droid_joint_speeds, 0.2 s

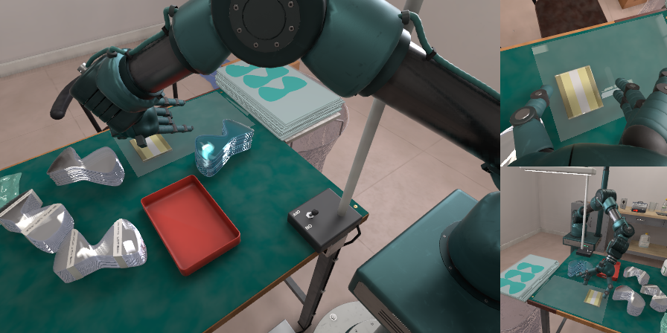R joints -42 57 73 40 26 122, 706 348 63, 55 -27 -79, -30 -95 12, 97, tips 0 -59 145, 35 103 129, 12 57 147, -12 57 147, -35 103 129. Camera 52 489 559, 57 -40 -72, -58 -82 -1

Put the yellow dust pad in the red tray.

[0.02, 0.12, 0.02, -0.11, -0.12, 0.15, 0.23, 0.000, 0.000, 0.000, 0.000, 0.000, 0.000, 0.000, 0.000, 0.000, 0.000, 0.000, 0.000, 0.000, 0.000, 0.000]
